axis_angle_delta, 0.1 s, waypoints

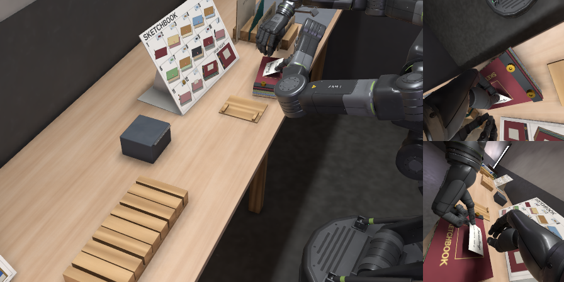R 573 -131 101, 3 34 -94, 10 93 34, 4, tips 15 37 124, 21 56 125, 4 56 125, -12 57 121, -28 59 109. L 513 -94 70, 83 5 -55, 47 45 76, 0, tips 16 -41 125, 18 -50 125, 6 -45 63, -11 -43 56, -22 -42 51. Base. Camera -67 1272 1016, 40 -63 -66, -84 -53 0

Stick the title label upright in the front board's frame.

right position: 0.0 -0.1 0.0; rotation: -0.42 0.66 0.62 0.6; gripper: 0.4; thumb: 0.0 0.0 0.0; index: 0.0 0.0 0.1; middle: 0.0 0.0 0.0; ring: 0.0 0.0 0.0; little: 0.0 0.1 0.0
left position: -0.4 -0.1 -0.9; rotation: -0.23 -0.35 0.91 0.1; thumb: 0.5 -1.5 -0.5; index: 0.2 1.4 -0.5; middle: 0.0 0.0 0.0; ring: 0.0 0.0 0.0; little: 0.1 0.1 0.1
base: 0.0 0.0 0.0
